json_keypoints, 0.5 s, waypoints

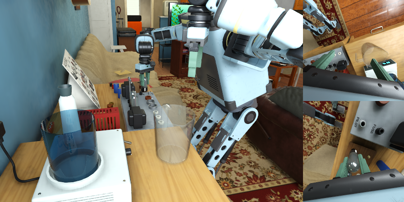R 347 -215 93, 0 0 -100, 87 50 0, 29. L 327 364 332, 0 0 -100, 57 82 0, 110. Base. Camera 625 937 496, -25 -88 -40, -96 26 1
{"right": {"points": [347.1, -215.2, 212.6, 326.0, -227.4, 92.5, 368.7, -202.6, 92.6]}, "left": {"points": [326.2, 364.5, 452.1, 364.0, 417.2, 332.0, 289.5, 310.6, 332.2]}, "base": [0.0, 0.0, 0.000]}

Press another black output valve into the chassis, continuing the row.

{"right": {"points": [376.3, -154.4, 320.6, 364.0, -172.5, 200.6, 388.3, -136.4, 200.5]}, "left": {"points": [325.6, 364.2, 451.7, 363.4, 416.9, 331.6, 288.9, 310.3, 331.8]}}
